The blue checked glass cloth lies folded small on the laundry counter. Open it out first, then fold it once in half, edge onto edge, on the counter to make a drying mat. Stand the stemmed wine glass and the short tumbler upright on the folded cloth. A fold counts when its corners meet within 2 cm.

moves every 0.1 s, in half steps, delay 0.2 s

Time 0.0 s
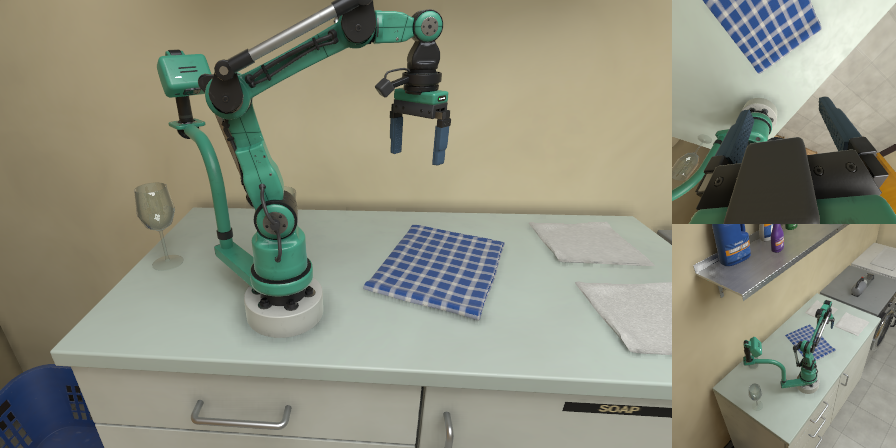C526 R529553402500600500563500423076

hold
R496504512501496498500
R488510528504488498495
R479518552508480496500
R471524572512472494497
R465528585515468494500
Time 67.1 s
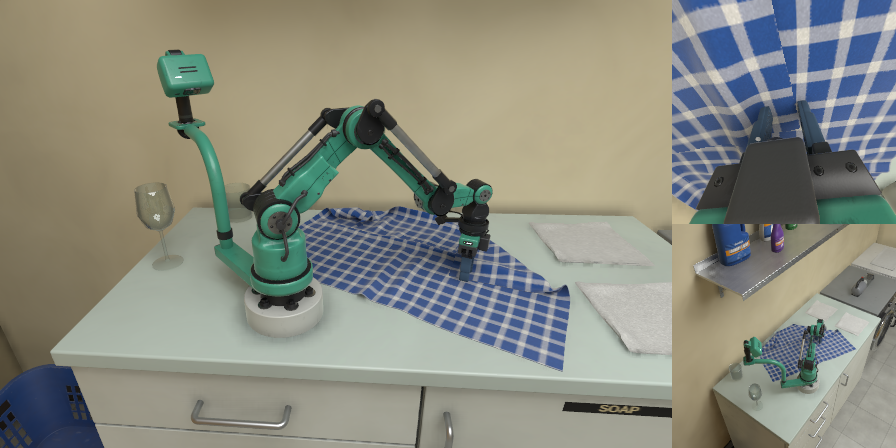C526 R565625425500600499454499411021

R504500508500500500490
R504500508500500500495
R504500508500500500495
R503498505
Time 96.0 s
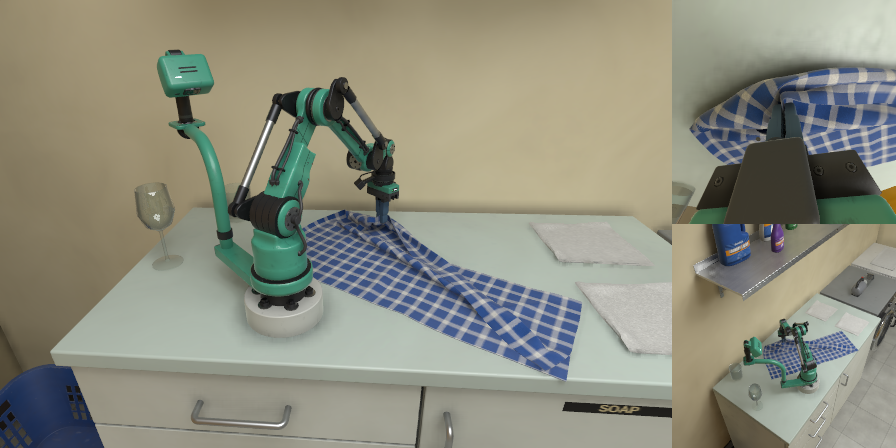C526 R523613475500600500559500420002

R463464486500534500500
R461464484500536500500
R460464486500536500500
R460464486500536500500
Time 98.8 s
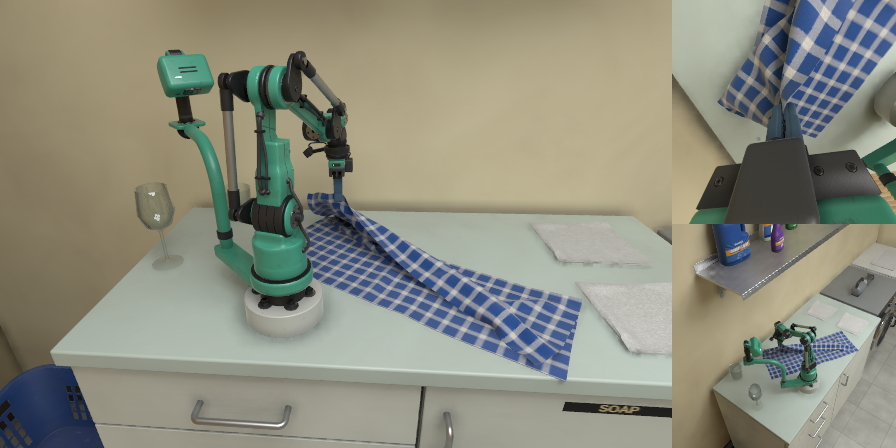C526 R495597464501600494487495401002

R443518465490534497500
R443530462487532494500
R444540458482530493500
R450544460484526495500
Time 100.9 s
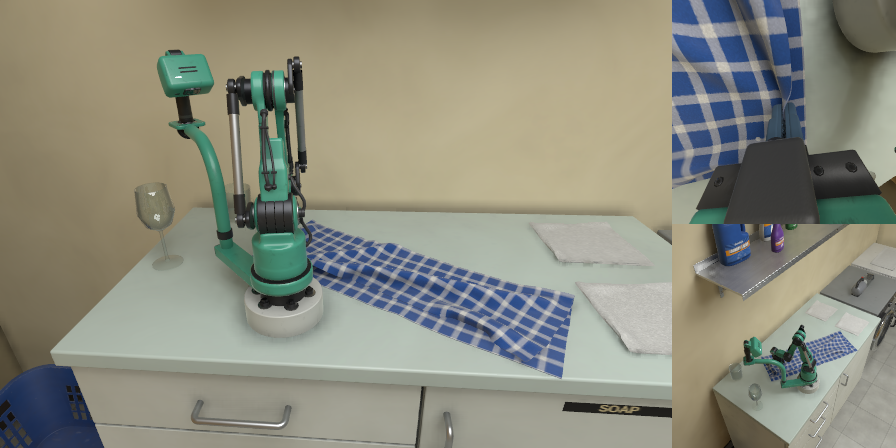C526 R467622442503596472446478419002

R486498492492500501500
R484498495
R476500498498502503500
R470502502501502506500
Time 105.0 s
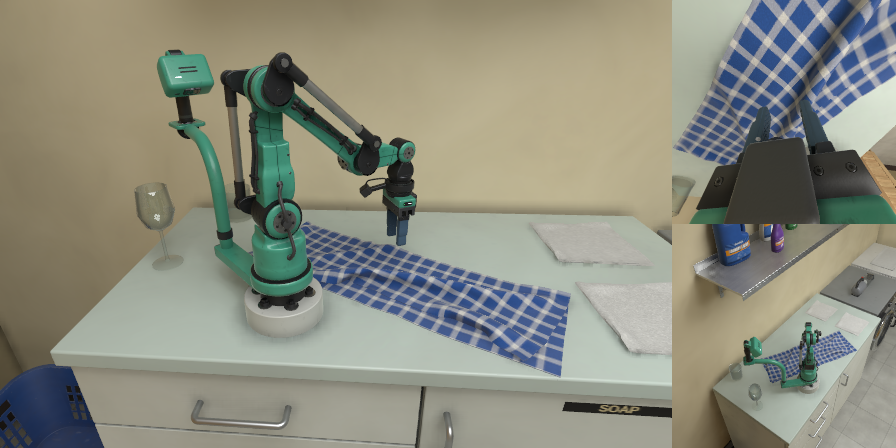C526 R534605424499600500538501407034

R574504426500476500500
R574504423501476498500
R572504422500476497500
R574506421498476499500
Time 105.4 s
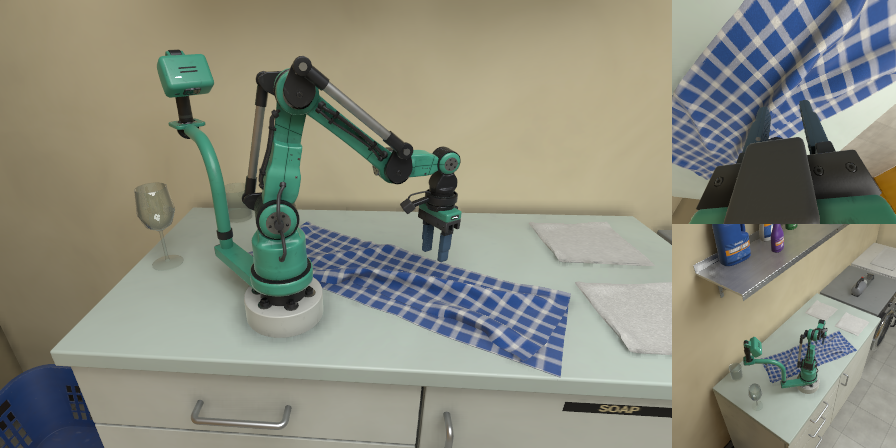C526 R547606410500600501551501414034

R571506424498476499500
R571506424498476499500
R572504422500476500500
R571504424500476500500
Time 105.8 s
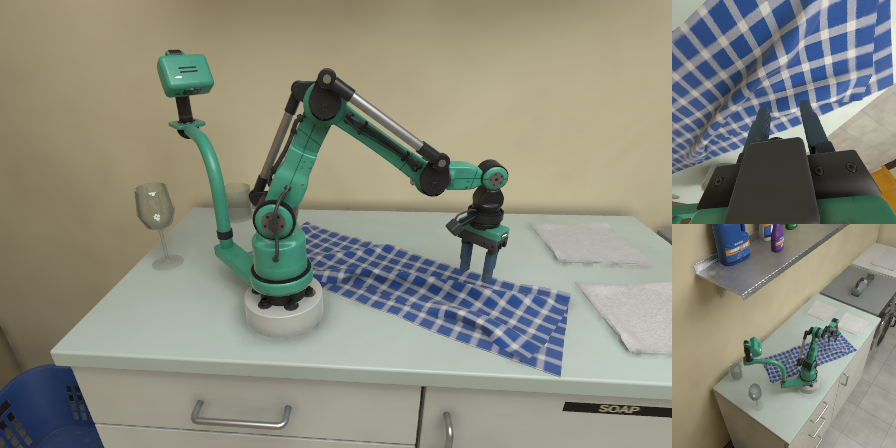C526 R562607393500600500565500424034

R565506429498478499500
R553504443498482499500
R538504462500488500500
R522502479
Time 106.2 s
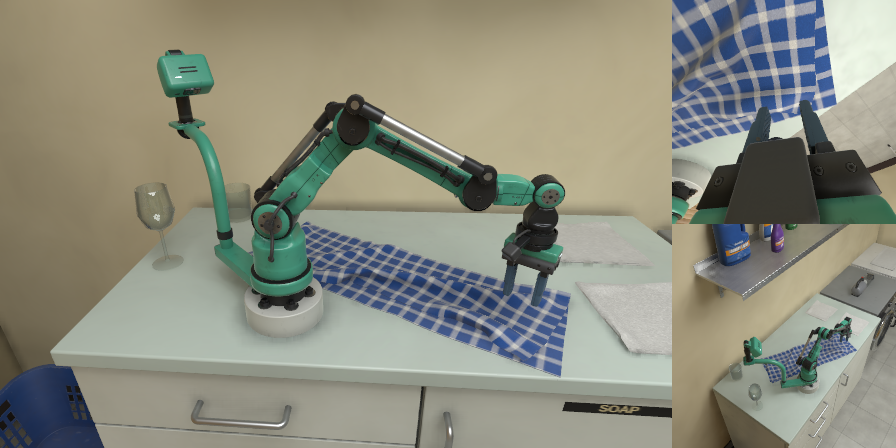C526 R576607377500600500577500436034

hold
hold
hold
R498510496498506499500
R496520489498512499497
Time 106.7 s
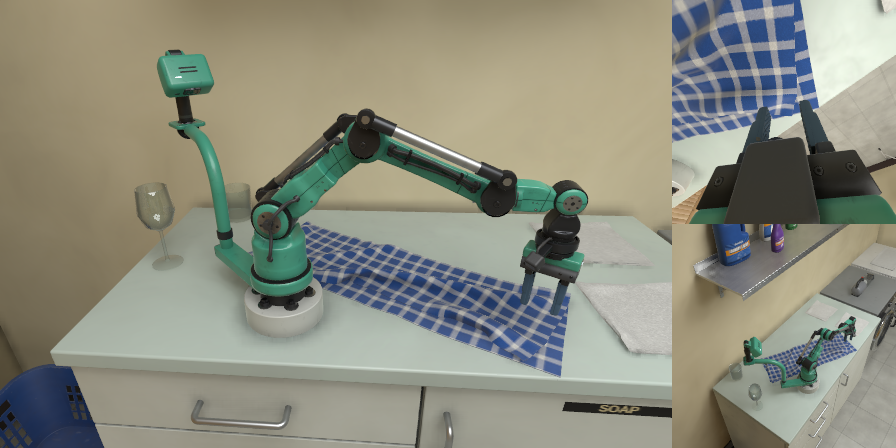C526 R577608375500600500578500437034

R494530482498520499500
R490538477500526500500
R490542477500528500500
R492542478498526499500
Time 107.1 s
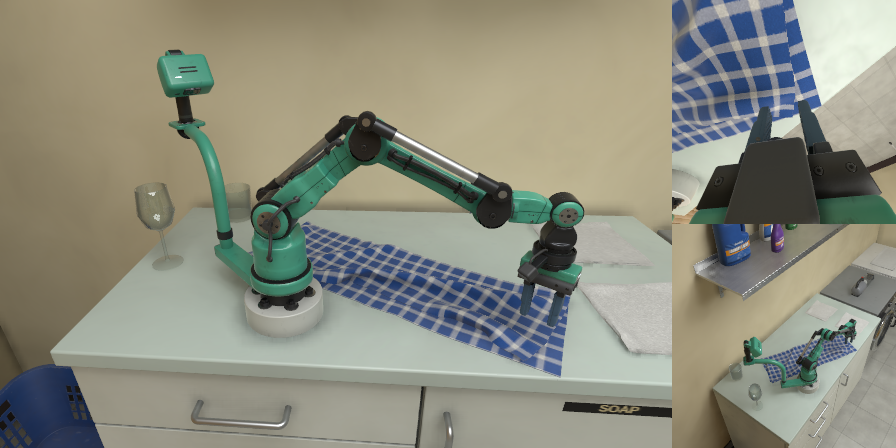C526 R576615371500600499567499426031

R494540485498518499500
R496538492500510500500
R498530496
R500520497
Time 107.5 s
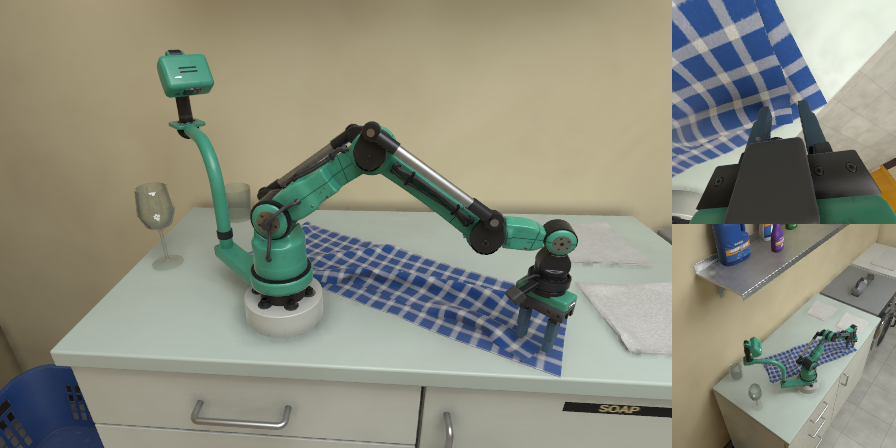C526 R574622369501600499558498419031

hold
R500502500
hold
hold
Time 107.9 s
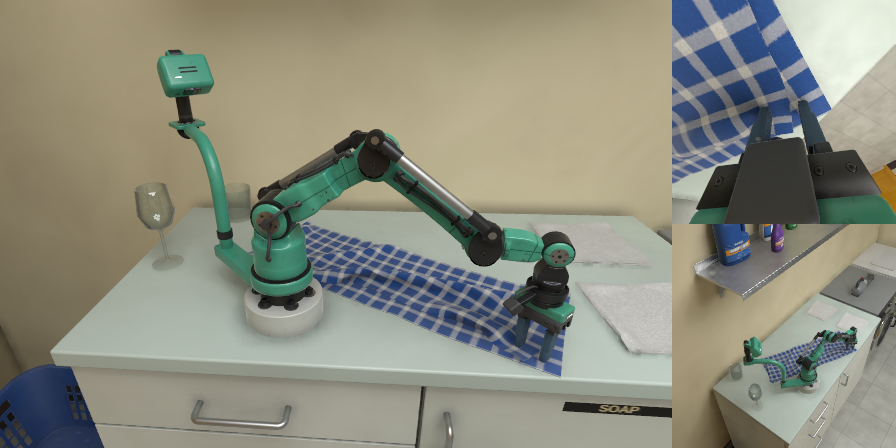C526 R574625368501600499558499418031

R500502500500500500491
R499502502500500500484
R498500503
R498502506498500499491
R497502508
R494502508500500500495
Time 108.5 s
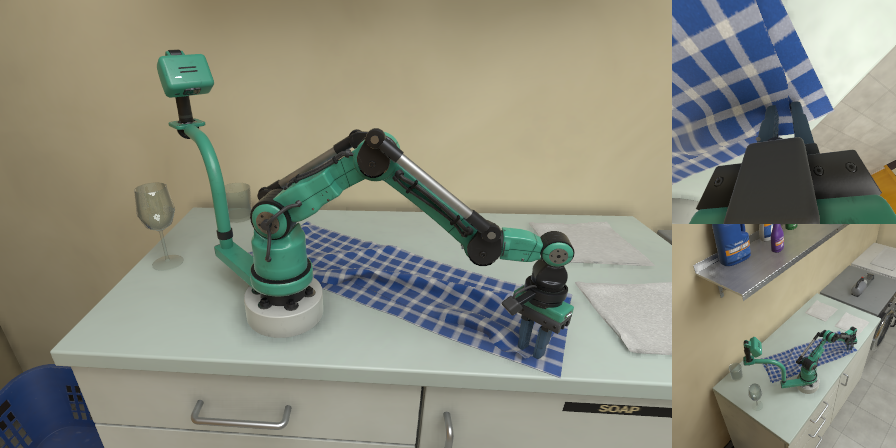C526 R574625369501600499558498418010

R494500508500500500495
R494502508
R495502506
R496502505
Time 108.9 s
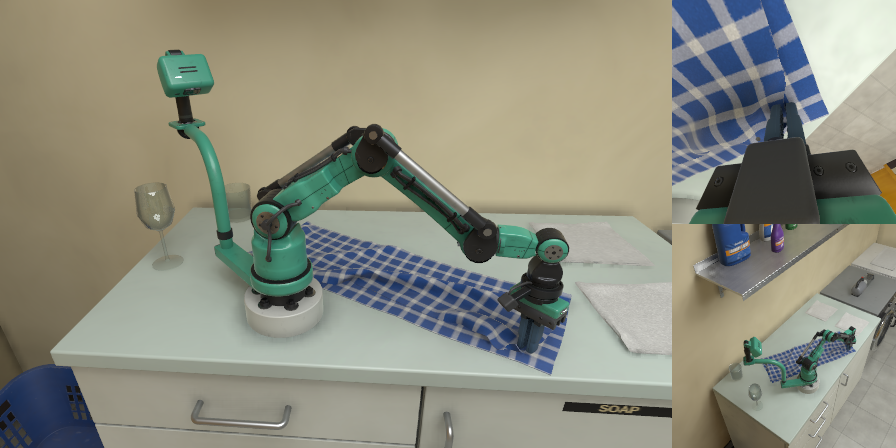C526 R573624370501600498558498418005

R499502504
R500502503500500500490
hold
hold
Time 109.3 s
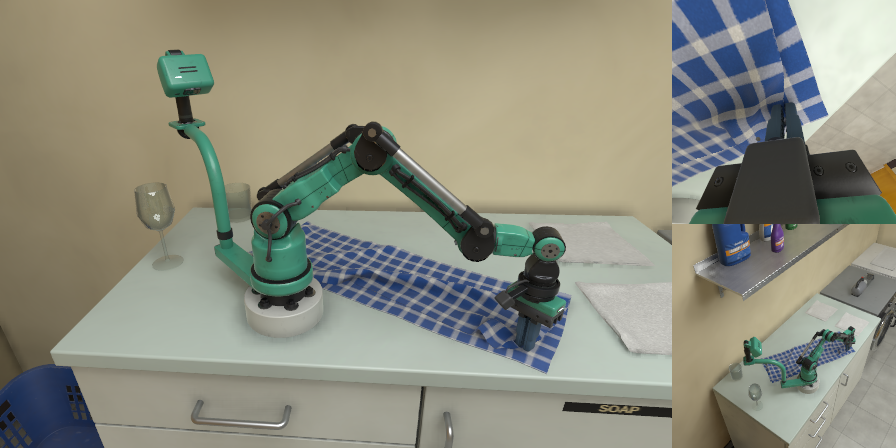C526 R573624371501600498558498418002

hold
R504484498503492500500
R511466496502486501500
R514460496502484501500
R512462497502484501500
R507476498502490501500
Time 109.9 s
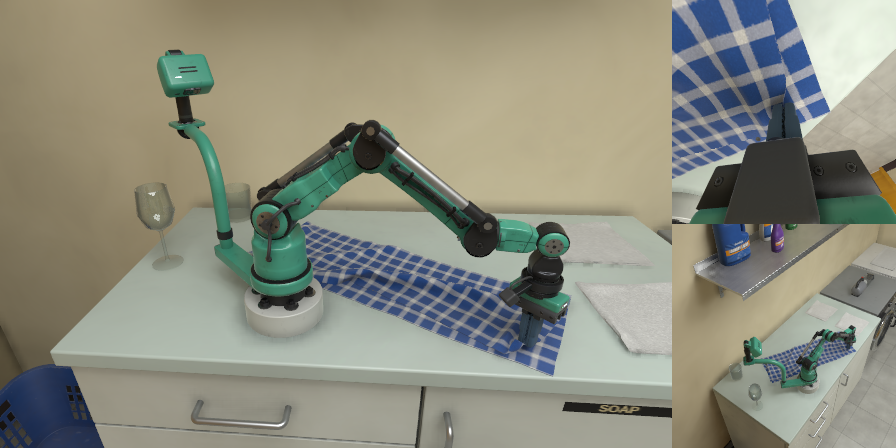C526 R574619371500600499564499423002

hold
hold
hold
R508486496500492500500
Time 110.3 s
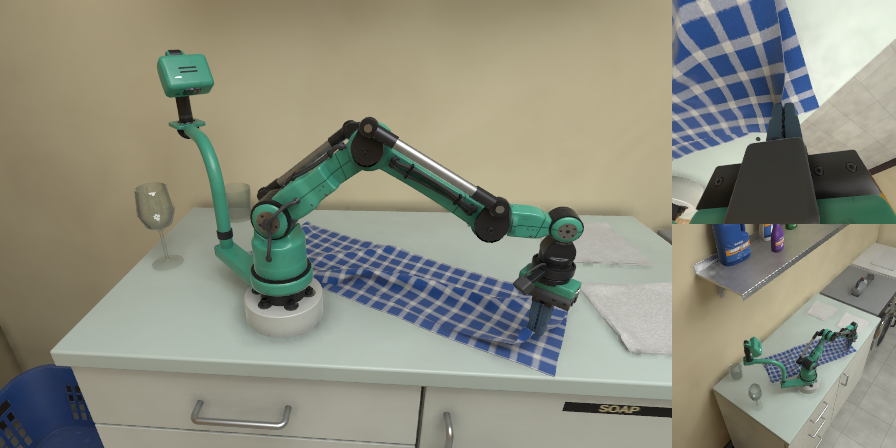C526 R575616370500600500567500426002

R515472494500486500500
R517470491500482500500
R519476489500480500500
R516496487500482500500
R512518484500484500500
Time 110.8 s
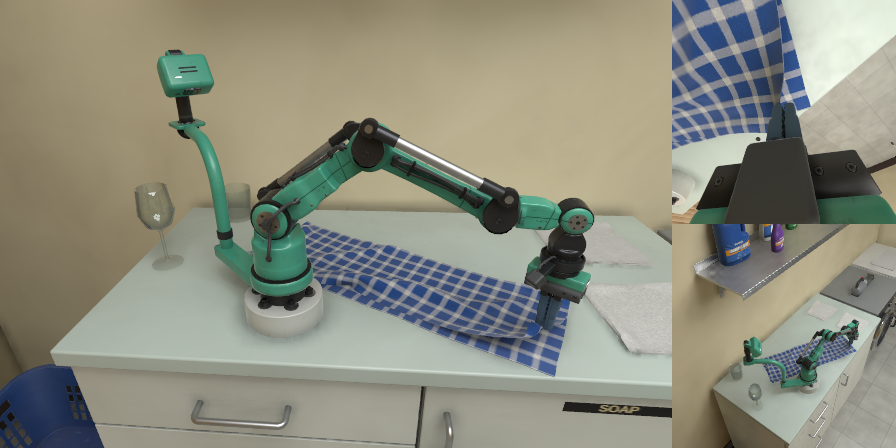C526 R579610368500600500576500435002

R507530485500488497500
R504534488500492497500
R501534493500494500500
R500532497
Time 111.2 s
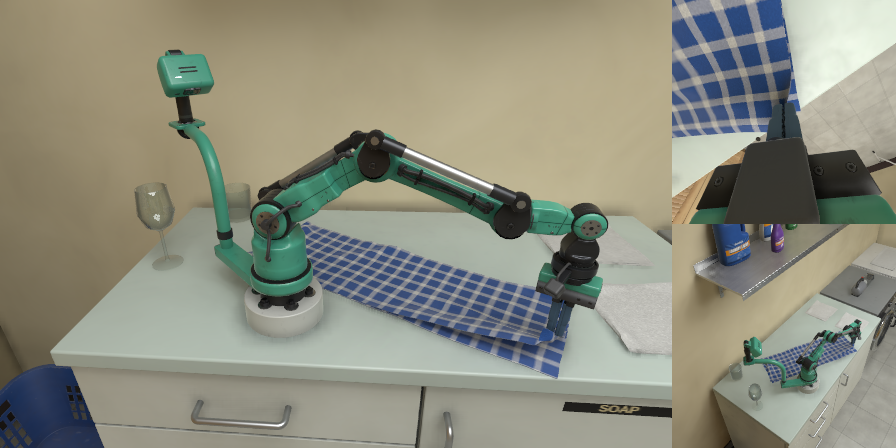C526 R580614366501600500581499441002

R498520499500496500500
R500508500500498500500
hold
hold
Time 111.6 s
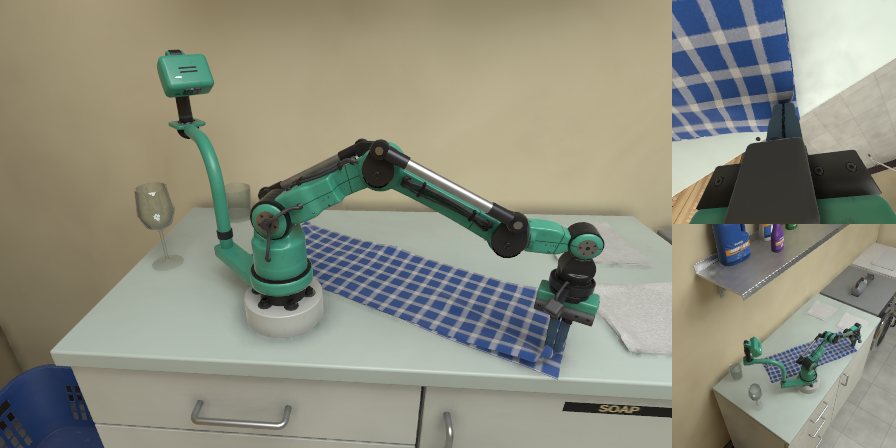C526 R580620365500600500583500444002

hold
R501506498
R500514497
R501520496
R501518496500500500510
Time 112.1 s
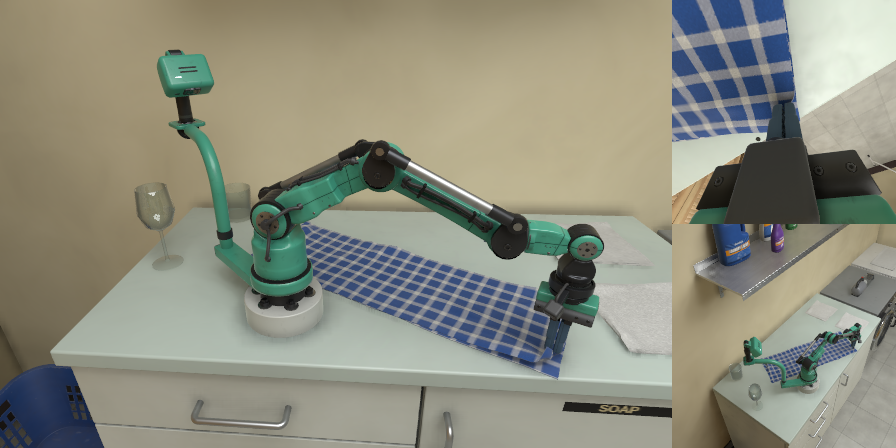C526 R580621365500600500583500444002

R504512495500500500509
R508506493500500500520
R511502493
R511500493500500500512
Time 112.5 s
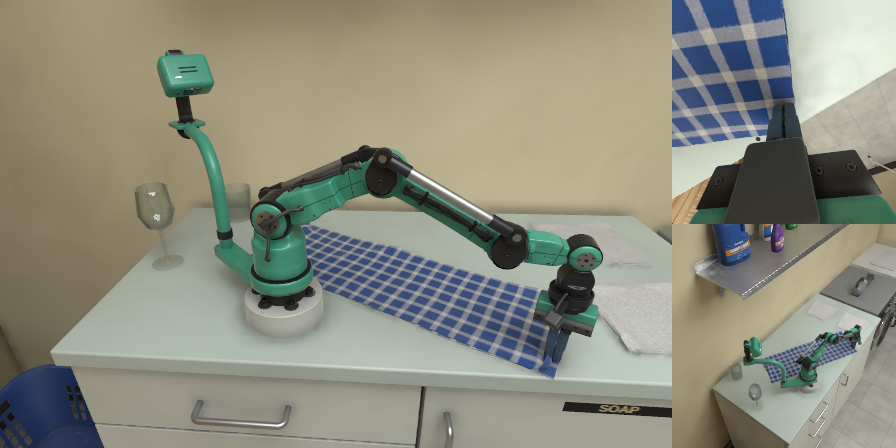C526 R581624364500600500583500444011

R513500487
R513500480
R516500477
R516498477
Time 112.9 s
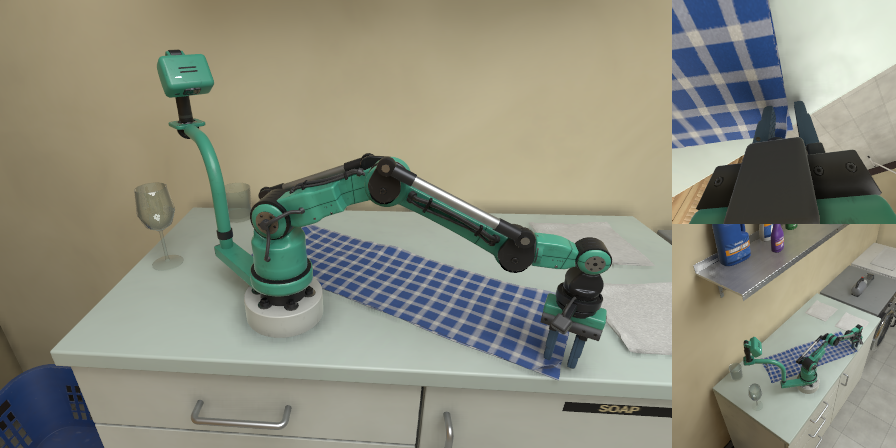C526 R584624361500600500583500444023

R511488480
R506474489500500500504
R498454509
R489442533500502500512
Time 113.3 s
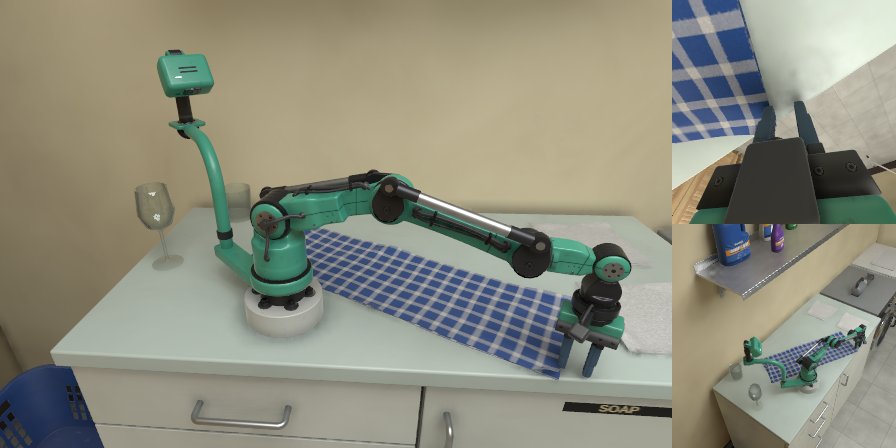C526 R586621357500600500583500444023

R479450555500504500500
R474464568500506500508
R475476560
R482484545500504500500
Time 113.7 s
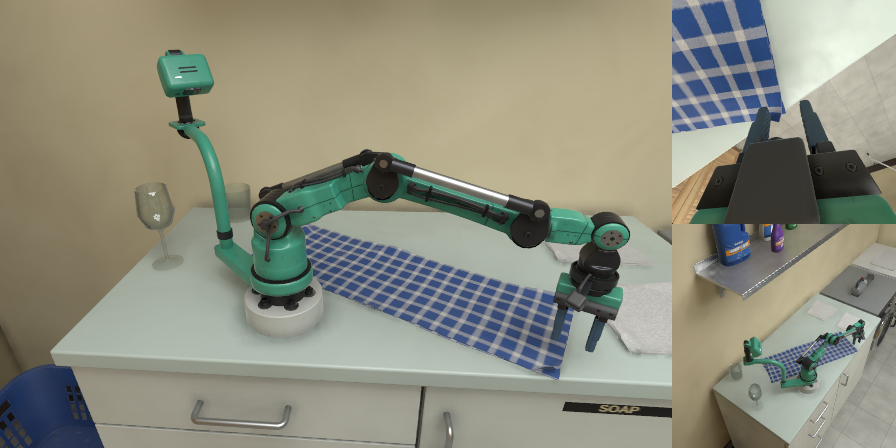C526 R583611367500600500581500442038

R491492524
R497496508
hold
R500500500
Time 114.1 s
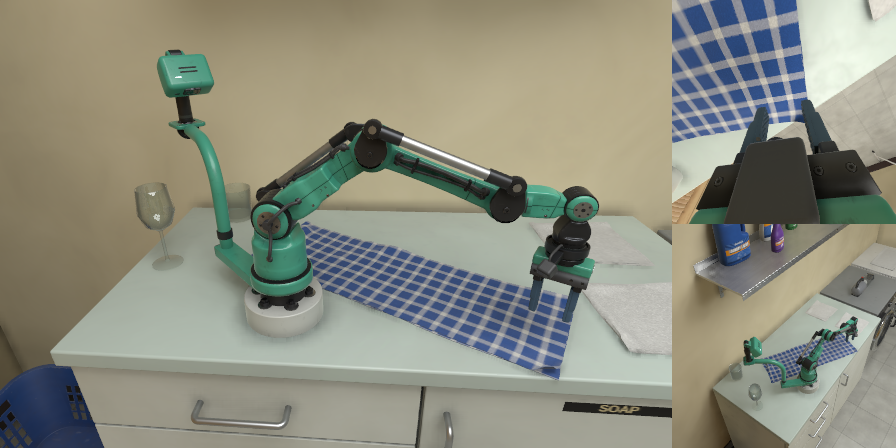C526 R580609373500600500580500440038

R500504497500500500485
R494518488
R486534476500500500468
R482546465
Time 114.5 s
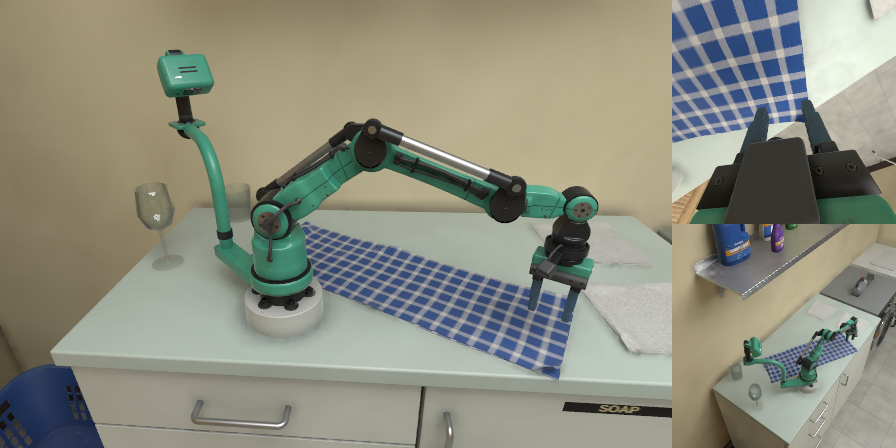C526 R579611372500600500580500440038

R480552461500500500467
R487546469
R493534479
R498524483
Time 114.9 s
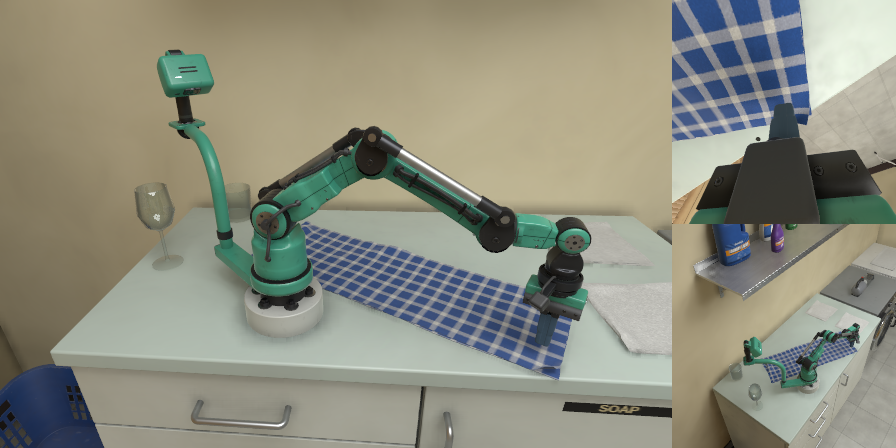C526 R576620365500600500580500440000

R501518483
R504510483
R505504484
R505500484
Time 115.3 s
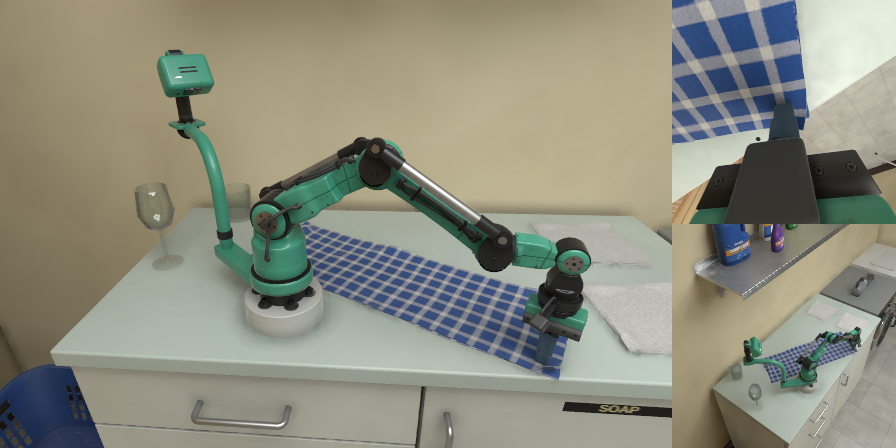C526 R576624362500600500580500440000

R504500483
R504500483
R505500484
R503502490
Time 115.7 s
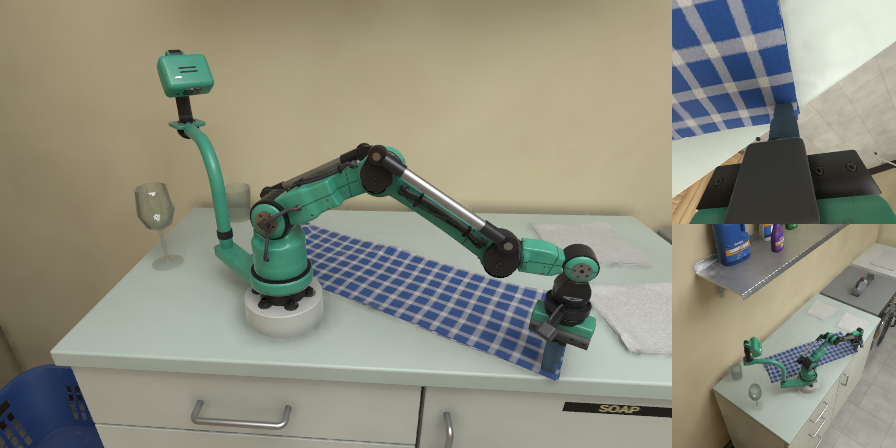C526 R577624358500600500580500440000

R501502496
R500488500
R499472502500500500510
R500464510500500500509
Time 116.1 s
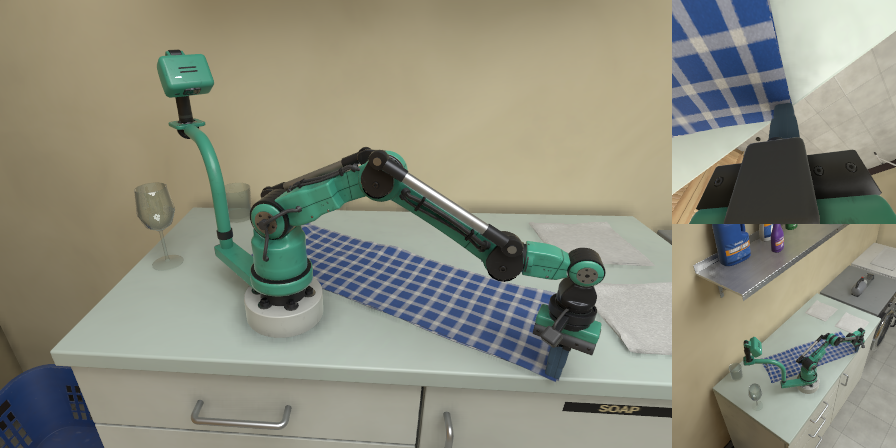C526 R577623357500600500580500440000

R498460524500500500528
R496456543
R495456555500500500528
R496462550
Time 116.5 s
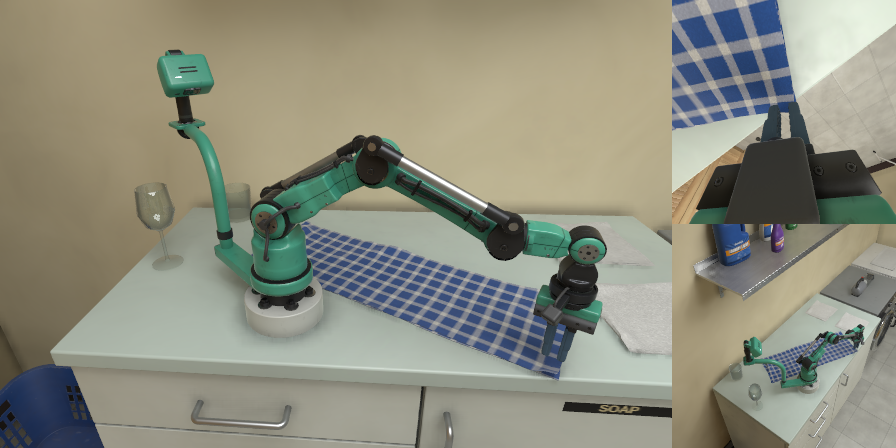C526 R577614363500600500580500440029

R496470537
R498484522
hold
hold
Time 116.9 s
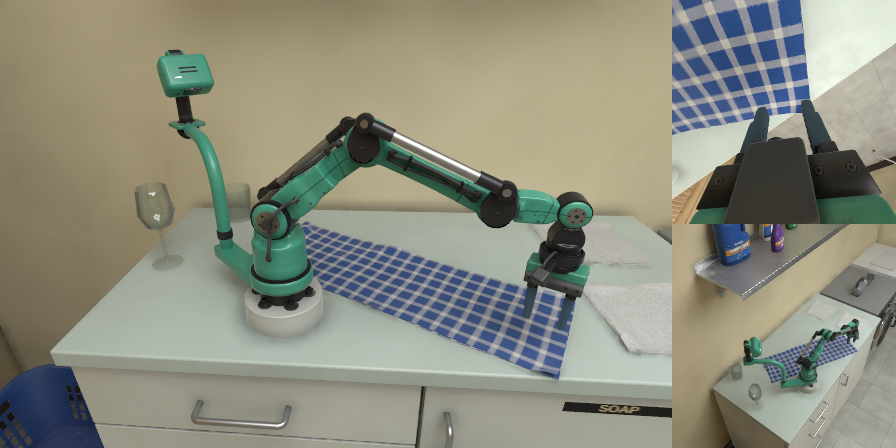C526 R576609370500600500580500440038

hold
R489494517503494500503
R478488541507486498506
R466480565511478496500
R456474580514472496510
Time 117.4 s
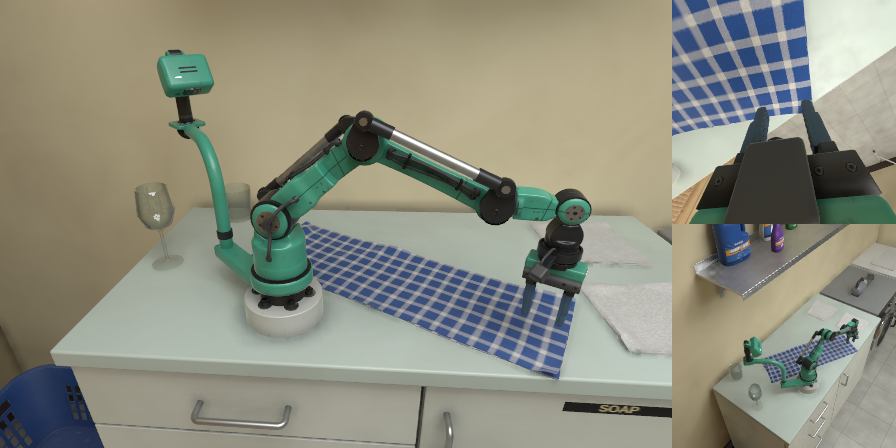C526 R575608372501600501582500443038

R449472593515470497500
R447470596515468497505
R447470596517468495500
R445472594517468495504
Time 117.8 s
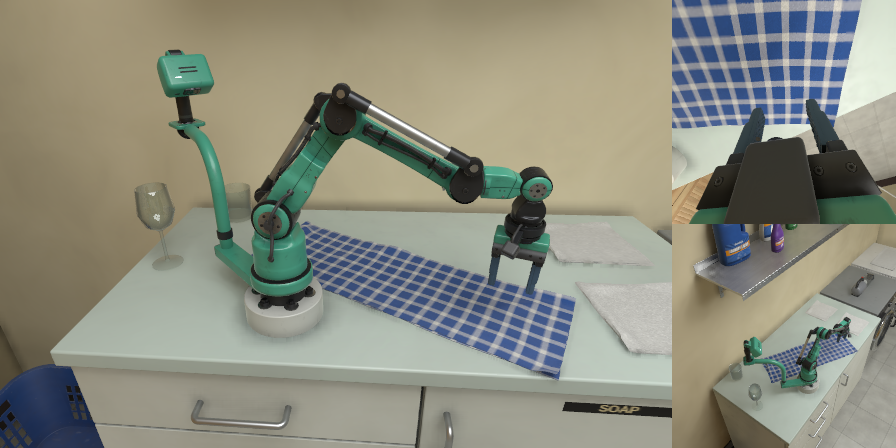C526 R566603390503599511592502460053

R441472594517468495500
R439474589517468495504
R435476589518466497500
R434480580517466498500
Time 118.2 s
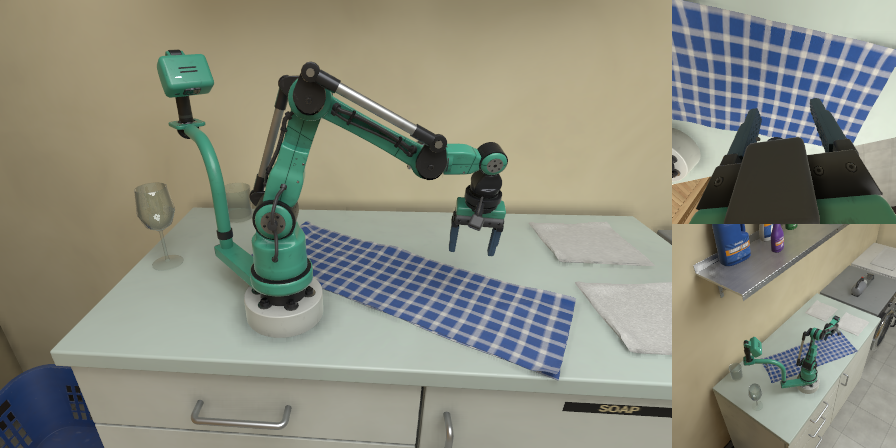C526 R553596412503597524599501486061

R434484570517466504500
R440488559517468508503
R442488554517468511500
R440490549517468511500
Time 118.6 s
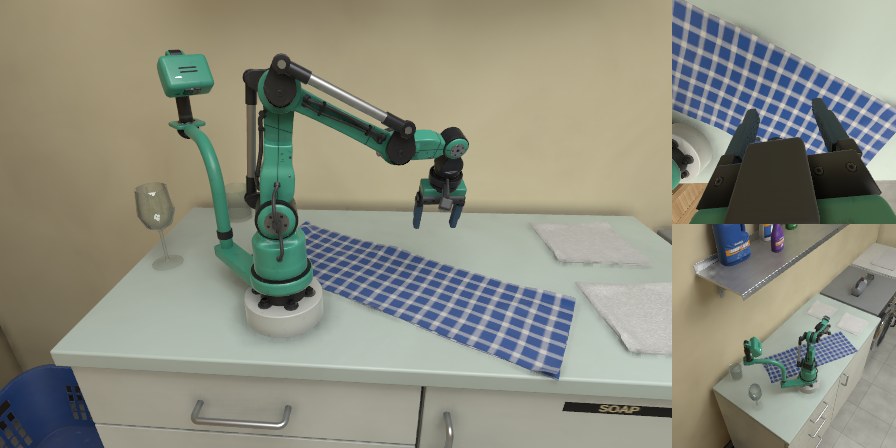C526 R541593426496594534600502507064

R439492548517466511500
R437492547517466511500
R434492544517468511500
R434494542517468511503
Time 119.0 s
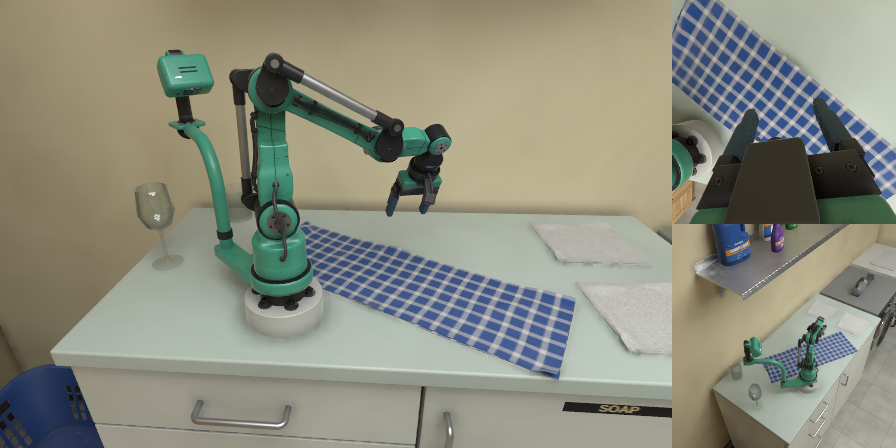C526 R527591438478587543594507534064

R431494542517468511500
R431494542517466511505
R432494540517468511500
R432496540517468511500
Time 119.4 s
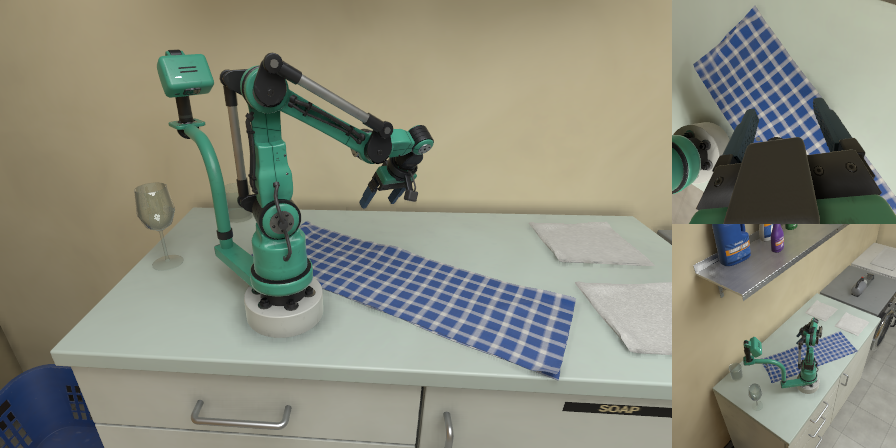C526 R513590448461580546583508556069

R430496536517468511500
R431496532517466511500
R429496528517466511500
R429496525517468511503
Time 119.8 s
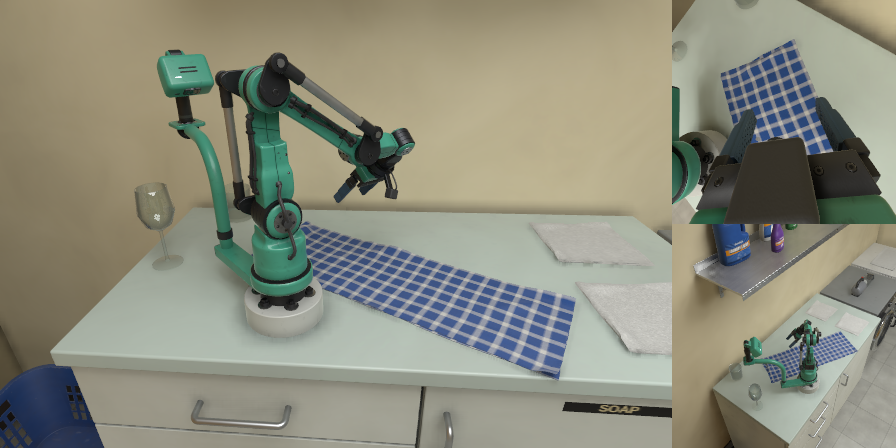C526 R498589456445571544566505575069

R430496521514470511500
R431498516512470514504
R430498511506468518500
R428498507504468521500
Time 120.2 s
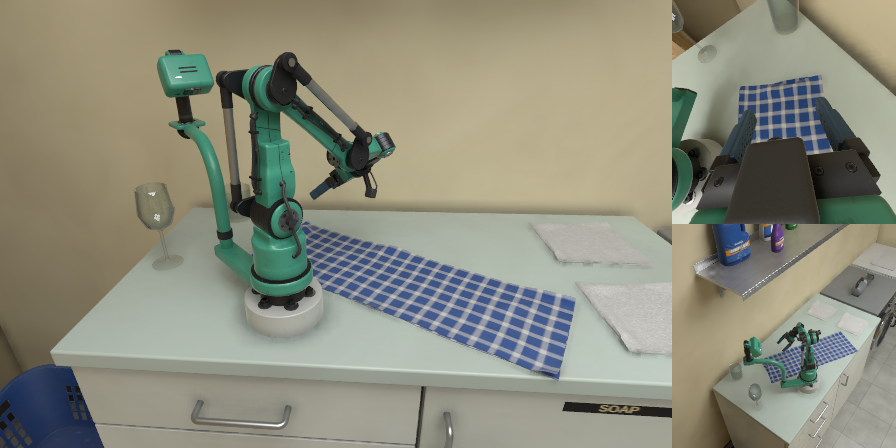C526 R485588460432563538550502587070

R428498504501470521500
R429500500500470523500
R430500495500468523500
R429500492501470521500
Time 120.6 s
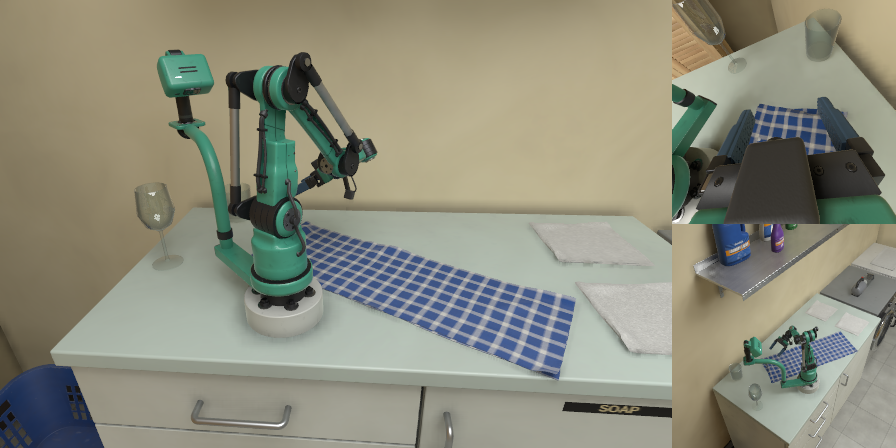C526 R468588462415548519525505597073

R428500491501470521500
R426502490499470520500
R428502488499468520500
R428502488501468521500
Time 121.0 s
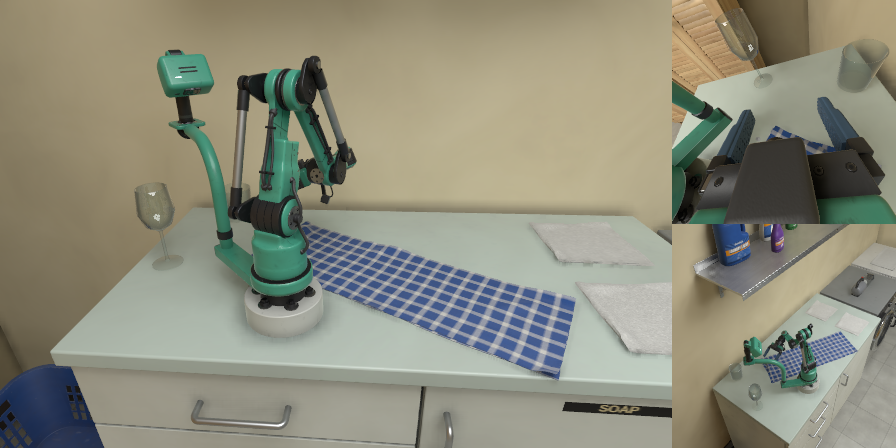C526 R454588461407536502505507600073

R429500490500470523500
R432500489500470523503
R433502490499472520500
R436502490501472518500
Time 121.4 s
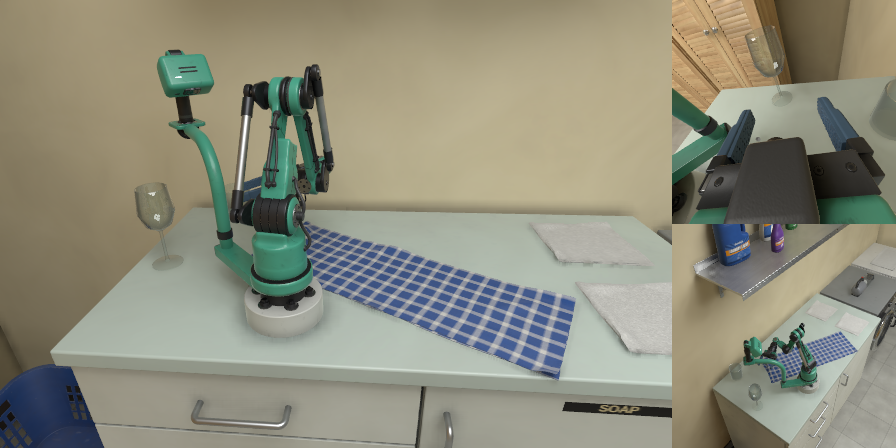C526 R437588458405519477478505597073

R449500493500478516500
R465500495501484511500
R481500498501492506500
hold
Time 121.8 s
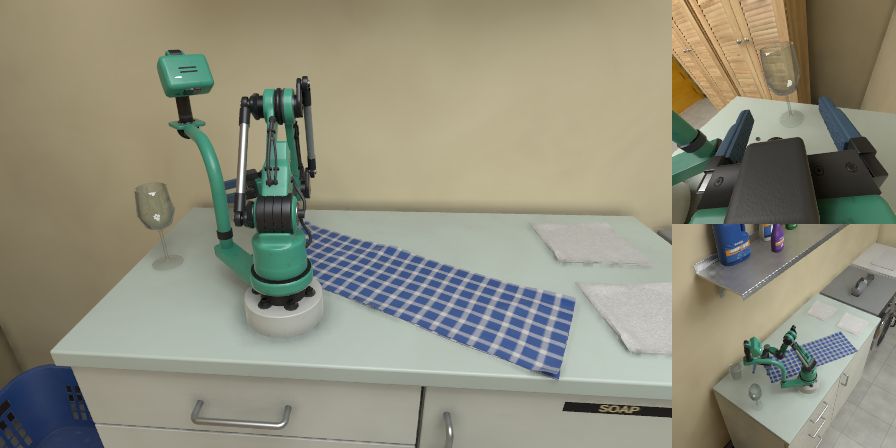C526 R427588457408509463462501593076

R500500500
hold
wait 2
R485504493
R470506486
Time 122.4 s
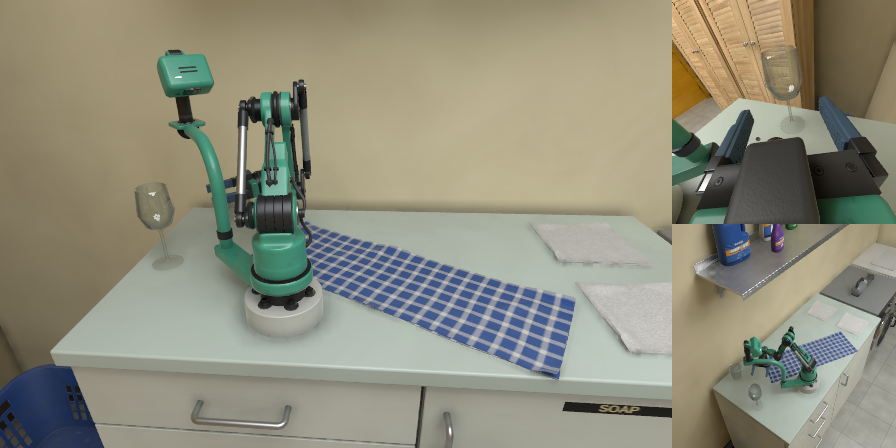C526 R425589456408508461461500592076

R461506482
R457506481
R455508479
R457508481
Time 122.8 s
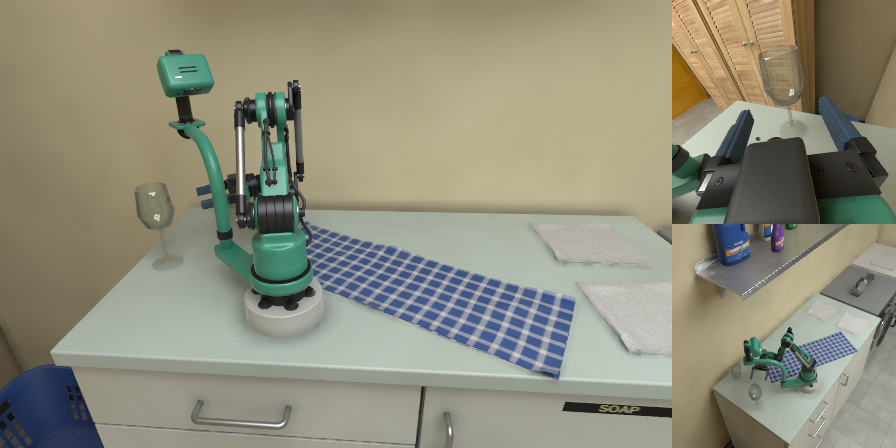C526 R416590453409508460460500592076

R462506483
R468504485
R474504487
R479502491
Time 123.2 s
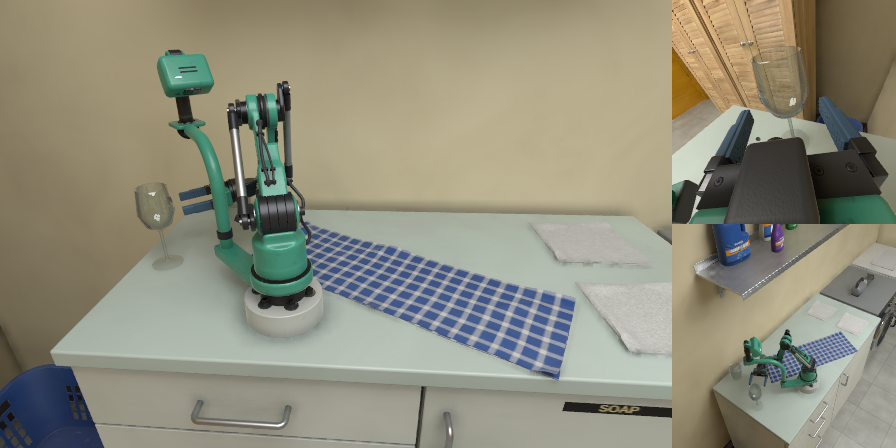C526 R409591450408508461460500592076

R481502492
R483502492
hold
hold
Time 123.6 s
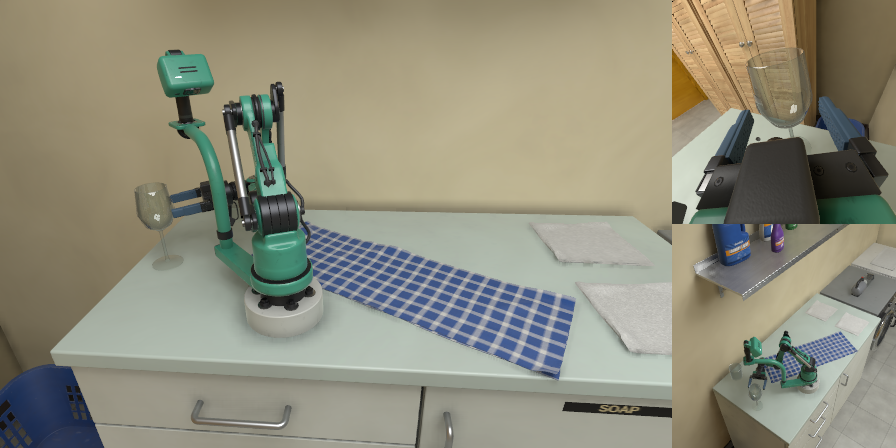C526 R405592448408508461460500592076

R500500500
hold
R500500500500500500497
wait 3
R500500500500500500497
